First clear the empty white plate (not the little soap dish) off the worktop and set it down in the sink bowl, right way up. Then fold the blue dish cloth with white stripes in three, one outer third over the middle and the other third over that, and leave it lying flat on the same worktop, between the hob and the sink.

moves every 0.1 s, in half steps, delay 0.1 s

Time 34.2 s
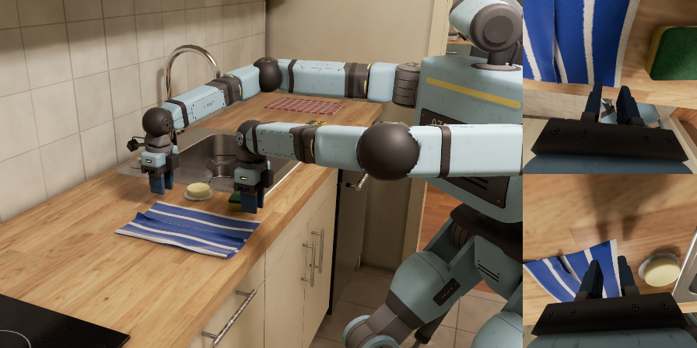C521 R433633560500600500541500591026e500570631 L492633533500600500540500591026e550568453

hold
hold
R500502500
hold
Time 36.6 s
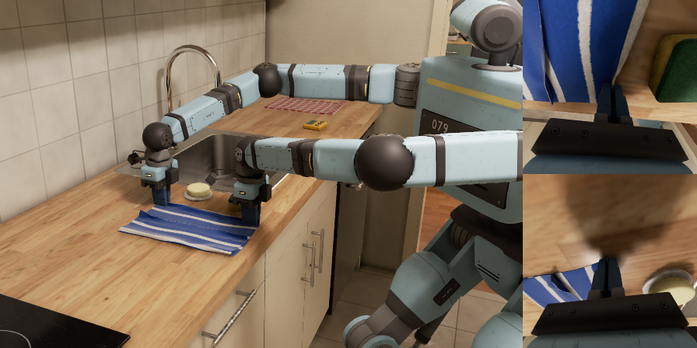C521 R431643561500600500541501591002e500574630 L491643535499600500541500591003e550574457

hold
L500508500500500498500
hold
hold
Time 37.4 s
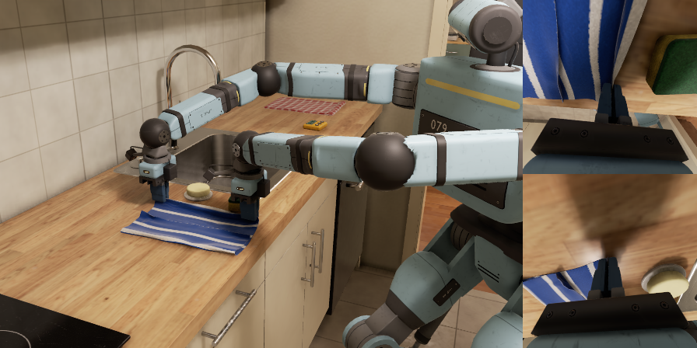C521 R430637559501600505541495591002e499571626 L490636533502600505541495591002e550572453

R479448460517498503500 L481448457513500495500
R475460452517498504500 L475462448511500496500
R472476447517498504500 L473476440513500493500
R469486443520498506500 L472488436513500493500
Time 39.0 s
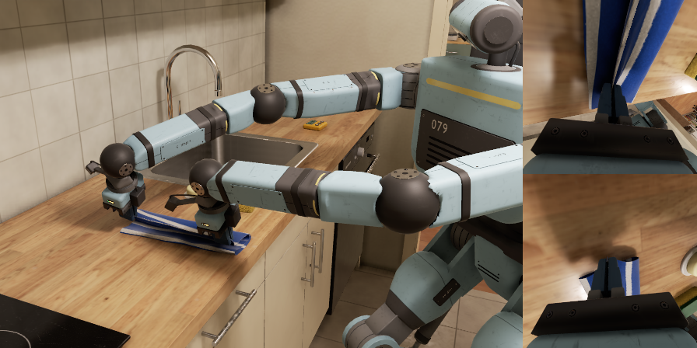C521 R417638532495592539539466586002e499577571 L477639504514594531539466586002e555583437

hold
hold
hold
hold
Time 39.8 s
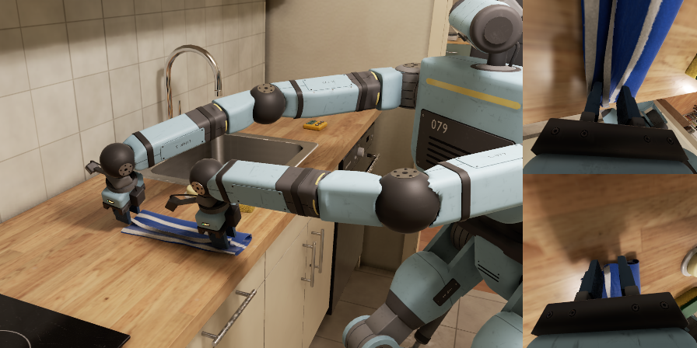C521 R416638532495593536539468586026e499577572 L477639504512595529539469587026e555582437

R493504485475502499500 L494502483479500509500
R492506481471502498500 L493502479477500509500
R491506479471502498500 L493504479478500511500
R491508479471504500500 L493508479478500511500
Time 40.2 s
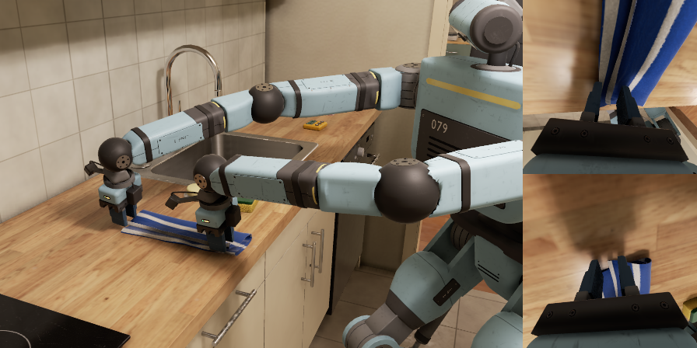C521 R415639528496598520540484590026e498578574 L476640500507599515540484590026e554579437

R490512480473502500500 L493510477479500509500
R490516482477500499500 L494514481483500508500
R495516485 L495512487489500504500
R496506493 L496504493
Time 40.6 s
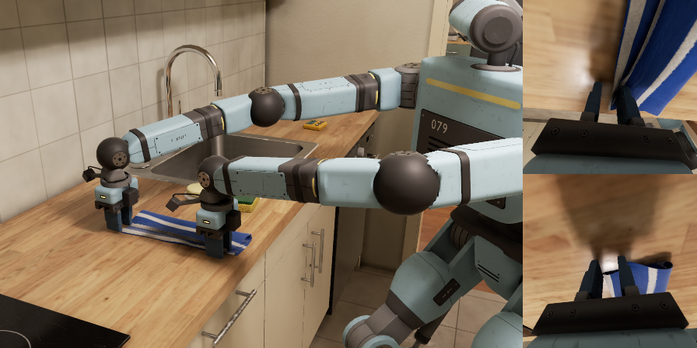C521 R413642524497600502541500591026e499581575 L474642495500600500541500591027e554576438

R497482495 L499482494e500484498
R497462497 L499462494e501472494
R499450496 L500450498
R502452500 L500454500
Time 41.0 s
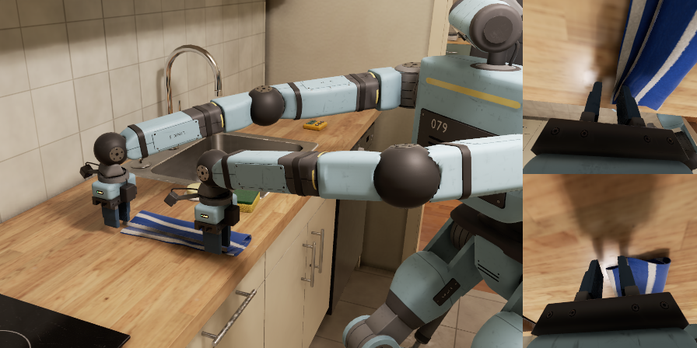C521 R412637523497600502541499591026e499579573 L474637494500600500541500591026e554572437

R500472500 L500472498
hold
L498500500
hold
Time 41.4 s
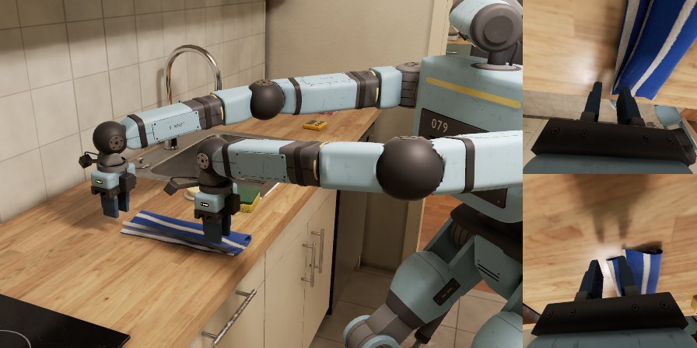C521 R412632523497600502541500591026e498575575 L474632494500600500541500591026e554569436

hold
hold
R500498500
hold
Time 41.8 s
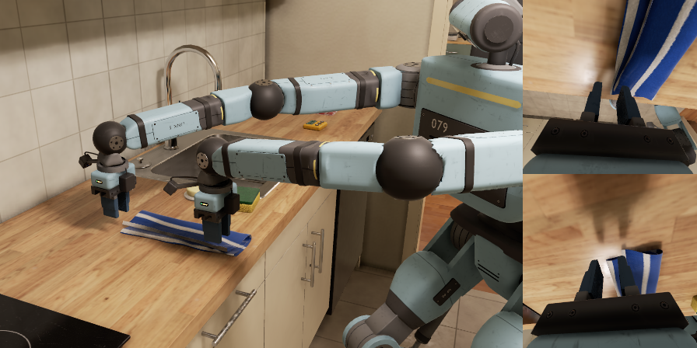C521 R412632523497600502541500591026e498575575 L474632494500600500541500591026e554569437

hold
R502500502
R511508514498498498500
R520518528497498497500
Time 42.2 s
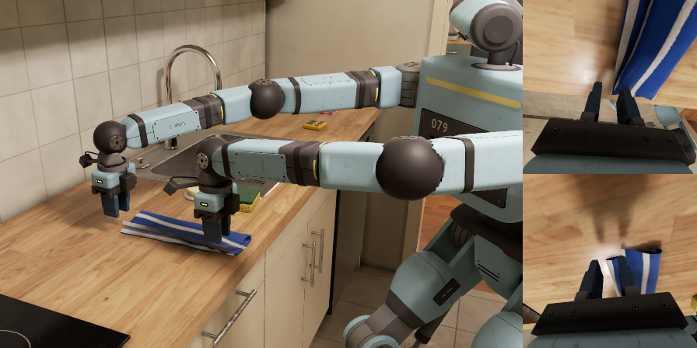C521 R413632523497600502541500591026e498575576 L474632494500600500541500591026e554569437

R526528533497498497500
R524534528499496496500
R514536515499498496500
R505532503
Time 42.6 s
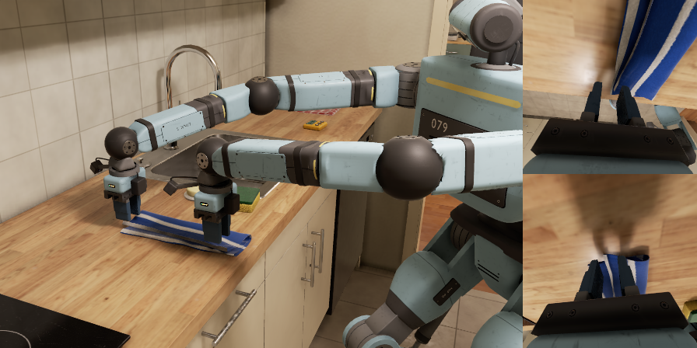C521 R418638530500600500539500592026e496576590 L474632494500600500541500591026e554569436

R500520500
hold
hold
hold
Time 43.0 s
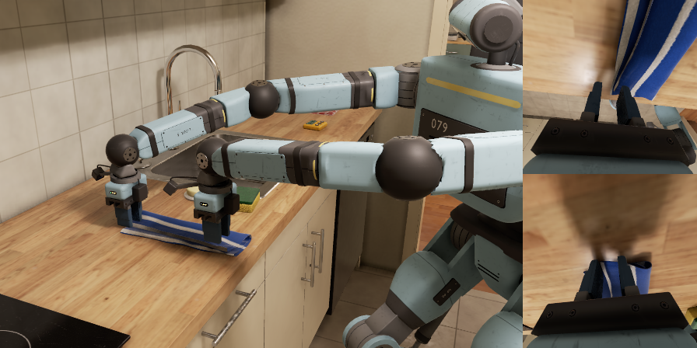C521 R418642530500600500539500592026e496579590 L474632494500600500541500591026e554569437

R500500500
R500500500
R500500500500500500474
hold
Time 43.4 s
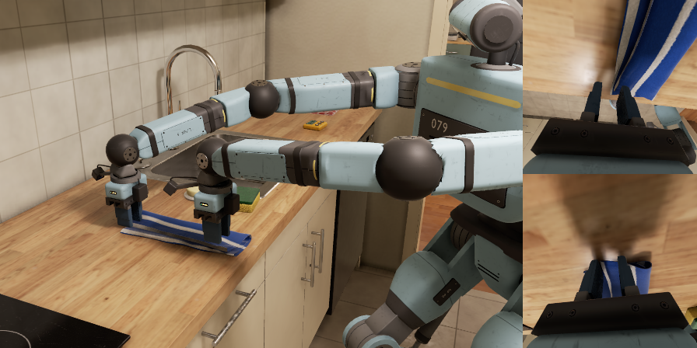C521 R418642530500600500539500592026e496579590 L474632494500600500541500591026e554569437

hold
hold
hold
hold
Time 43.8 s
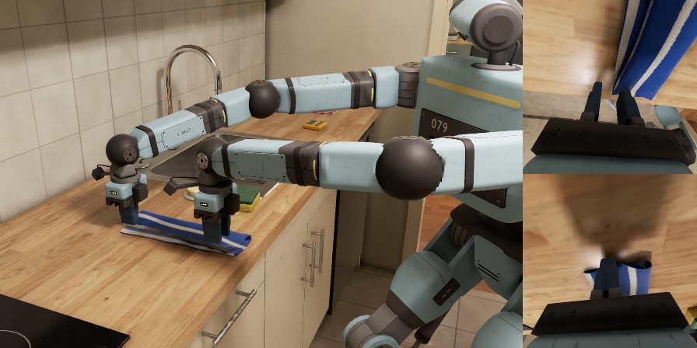C521 R418642530500600500539500592000e496579590 L474632494500600500541500591026e554569437

R500502500
hold
R500502498
R499502496
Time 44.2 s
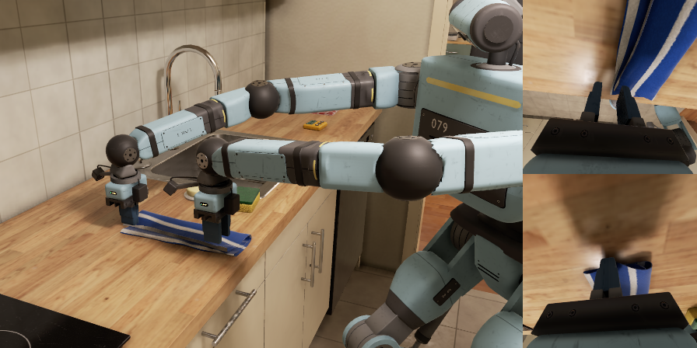C521 R418642530500600500539500592000e496579590 L474632494500600500541500591026e554569437

R500502490
R499502486
R499500484
R499500486
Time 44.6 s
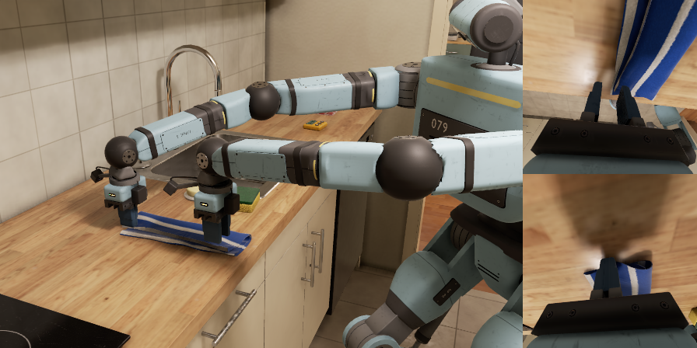C521 R418642527500600500539500592000e496579586 L474632494500600500541500591026e554569437

R499500486
R498500490
hold
R500502500
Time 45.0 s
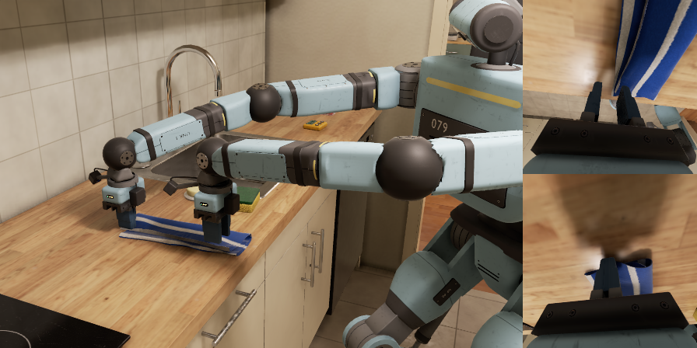C521 R417642525500600500539500592000e497580584 L474632494500600500541500591026e554569437

hold
hold
R500488500
R500478500
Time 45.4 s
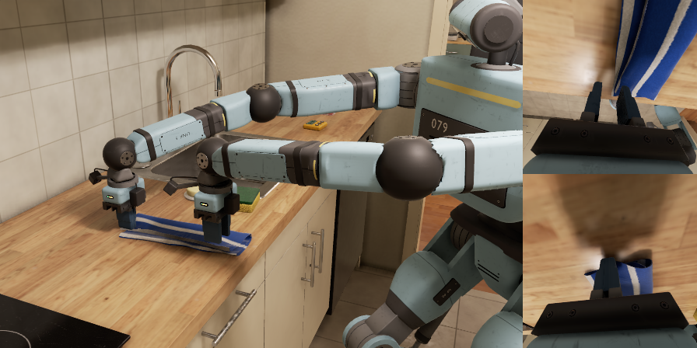C521 R417642525500600500539500592000e497580584 L474632494500600500541500591026e554569437

R504474509
R508476519
R509482525
R509494523
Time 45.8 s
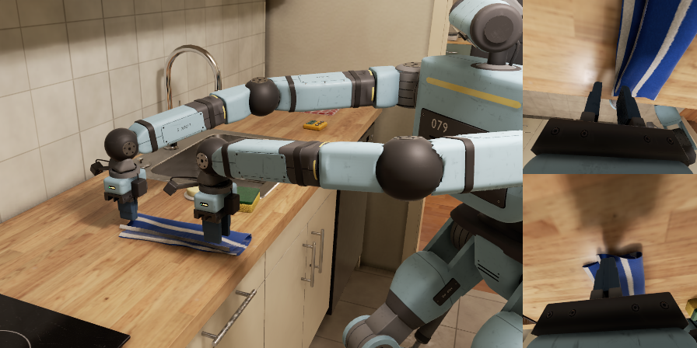C521 R419637528500600500539500592000e496576588 L474632494500600500541500591026e554569437

R505500513
hold
hold
R497498478506494499537
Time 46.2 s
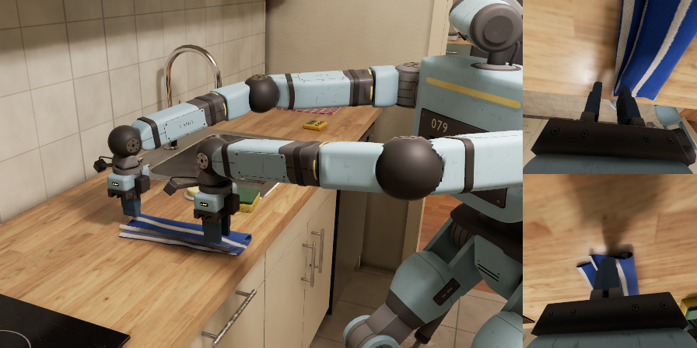C521 R419636530500600500539500592000e495576594 L474632494500600500541500591026e554569437

R496498460509486496500
R498502451511486496500
R498508462510488498500 L500502498
R499516478506492499500
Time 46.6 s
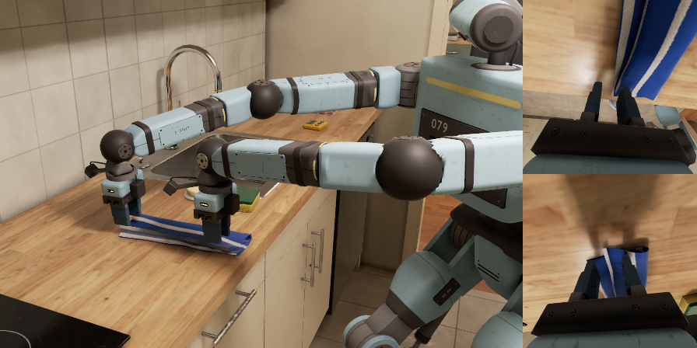C521 R419636522502600507531493595037e497576580 L474632494500600500541500591026e554569437

R499522494
R498522500
R500518500
R502514498
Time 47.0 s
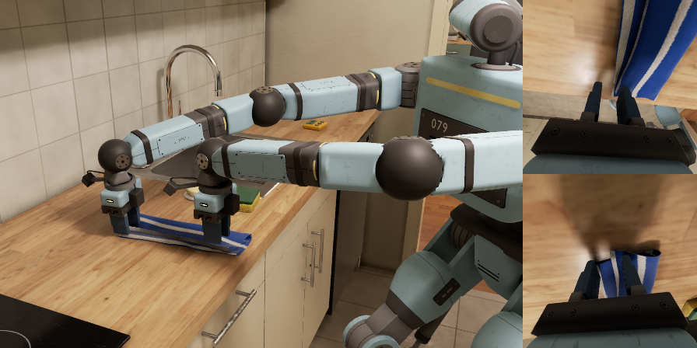C521 R419641521503600508529491595037e499579573 L474632494500600500541500591026e554569437

R500510500
hold
hold
L500500500
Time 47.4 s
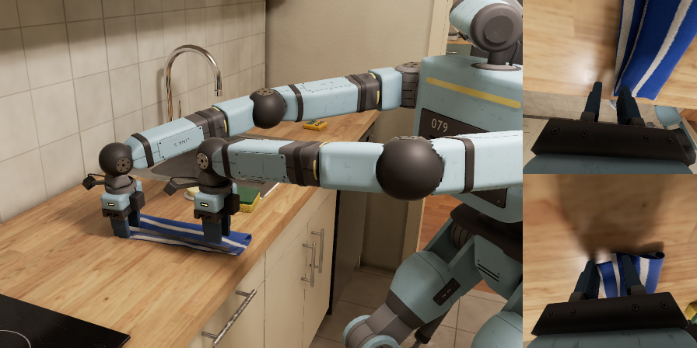C521 R419642520502600508529491595037e499580572 L474632494500600500541500591026e554569437

hold
R500502500500500500476
hold
hold
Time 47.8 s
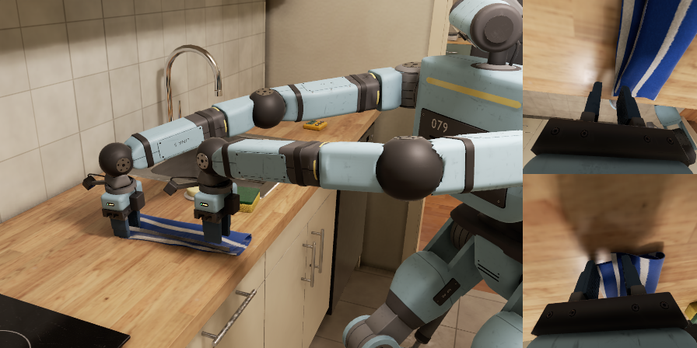C521 R419642520502600508529492595037e499580572 L474632494500600500541500591026e554569437

hold
hold
hold
hold
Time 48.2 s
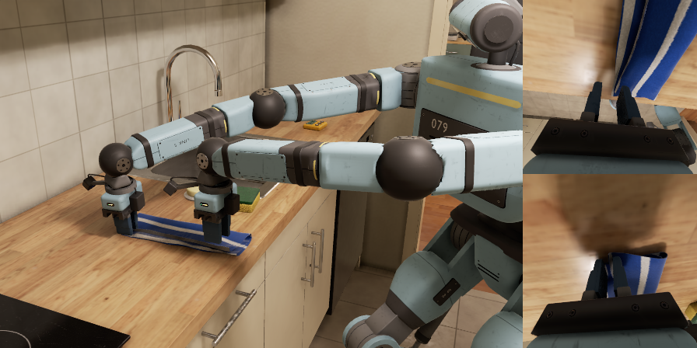C521 R419642520502600508529492595013e499581572 L474632494500600500541500591026e554569437

hold
hold
hold
hold
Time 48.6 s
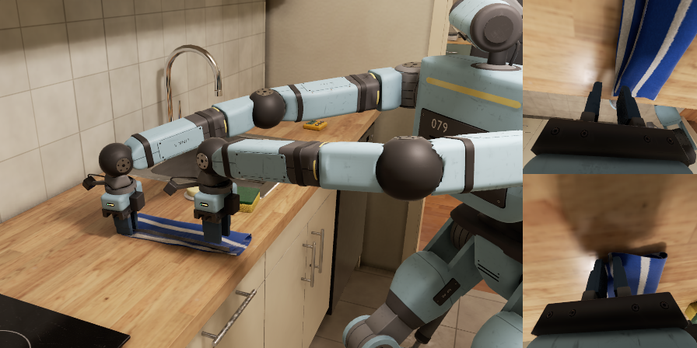C521 R419642520502600508529491595013e499581572 L474632494500600500541500591026e554569437

R500494500
R500488500
R497490497498500500500
R496496491496500501500
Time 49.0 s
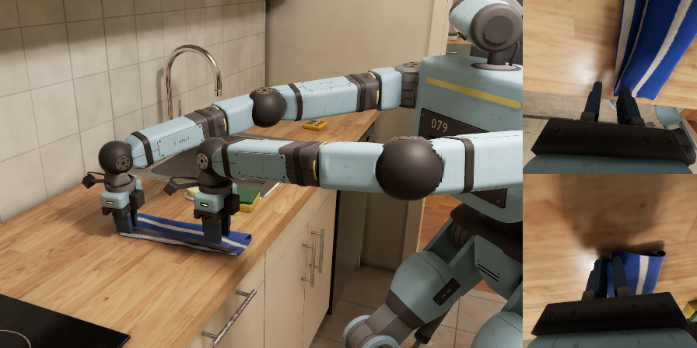C521 R419641520502600508529492595013e499580573 L474632494500600500541500591026e554569437

R497502488494500501500
R498506490492500502500
R497510495491500504500
R497510497493500504500
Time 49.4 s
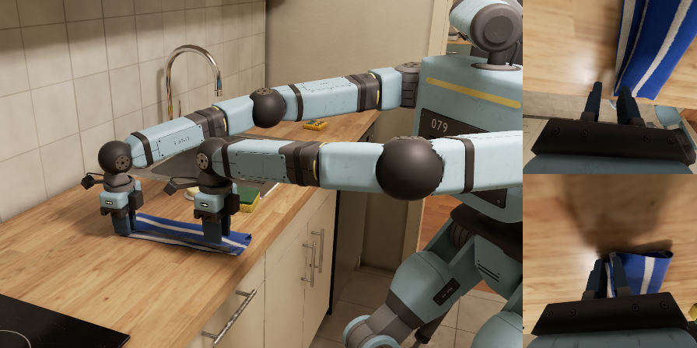C521 R418642518501600502529498596013e499580574 L474632494500600500541500591026e554569437

R500506498496500501500
R502500498498500500500
R500490498
R498476500
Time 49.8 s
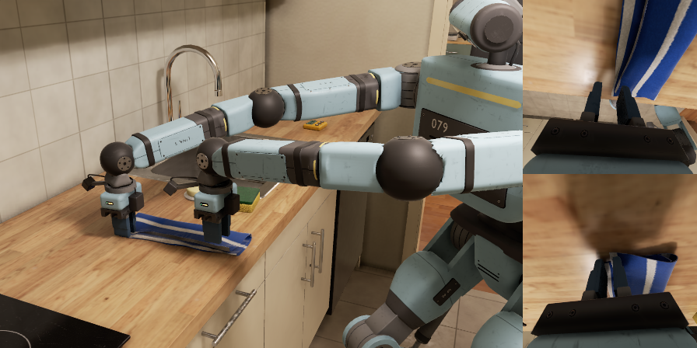C521 R418642518500600500529500596013e499581575 L474632494500600500541500591026e554569437

R500454500
R500442500
R500460500
R502488500
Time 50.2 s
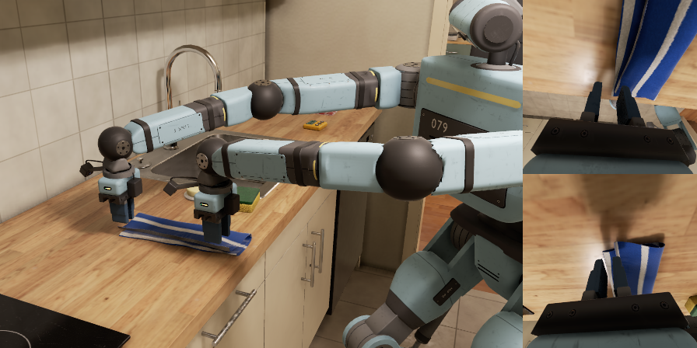C521 R418632518500600500529500596013e498576577 L474632494500600500541500591026e554569437

hold
hold
R516474517500504500540 L520474506500500500540
R535446538500508500540 L541448512500500500540
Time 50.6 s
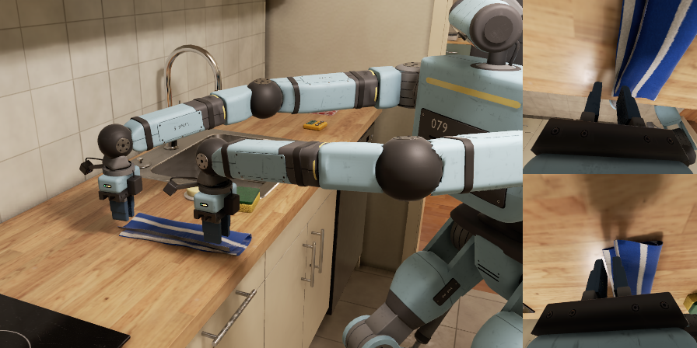C521 R418632518500600500529500596013e498575577 L474632494500600500541500591026e554569437

R547426555500508502540e488442617 L556428514500500502540
R551422558500510502540 L563424517500500500540
R551422558500510500540 L562424513500500498540
R551426555500510498531 L558426514500500498524
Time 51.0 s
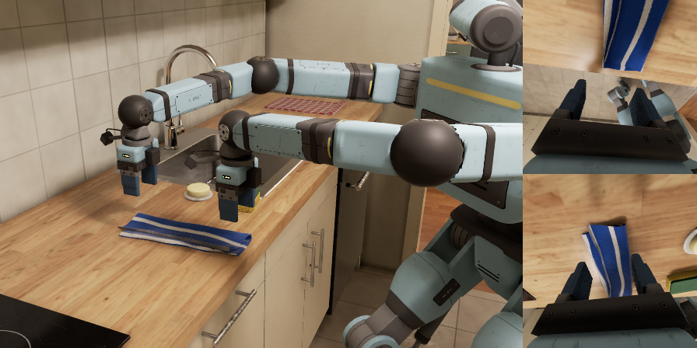C521 R429614531498600501537500593084e496562606 L488614498500600500541500591091e558557427

R543436548500508500500 L550436514
R535448538500506500500 L539450512
R519472521 L522474506
R506492507
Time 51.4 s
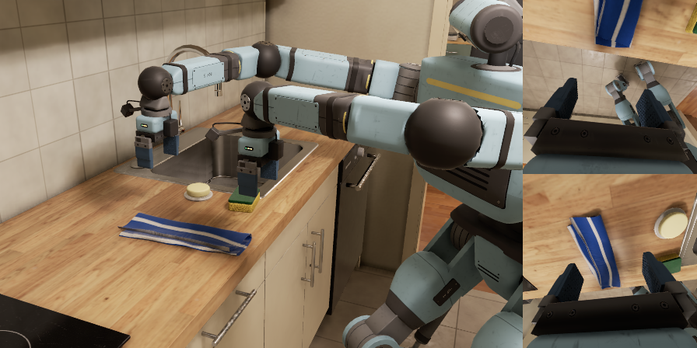C521 R437603539498600500541501591094e498557617 L497603500500600500541500591094e561551424

hold
hold
hold
hold
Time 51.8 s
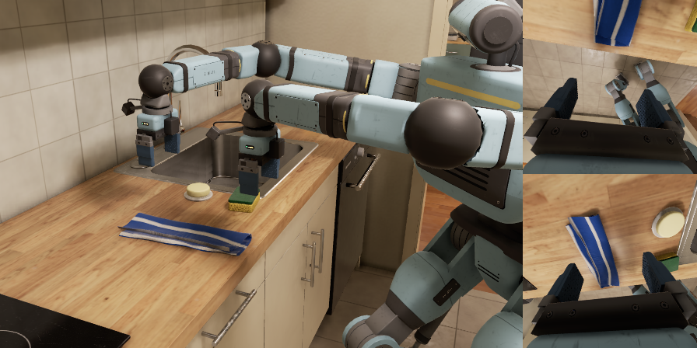C521 R437603539498600501541500591094e498556619 L497603500500600500541500591094e561551424

hold
hold
hold
hold
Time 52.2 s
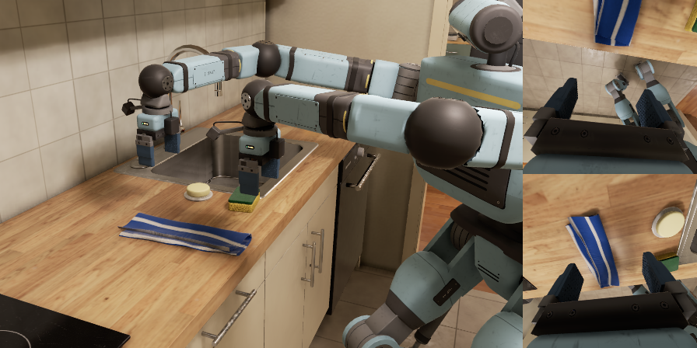C521 R437603539499600501541500591094e498556619 L497604500500600500541500591094e561551424

hold
hold
hold
hold
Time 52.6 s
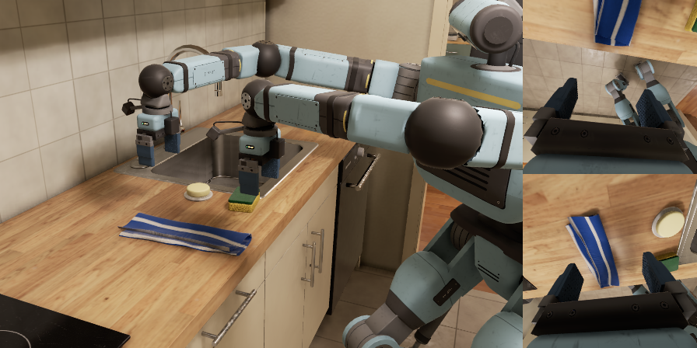C521 R437603539498600501541500591094e498556619 L497603500500600500541500591094e561551424

hold
hold
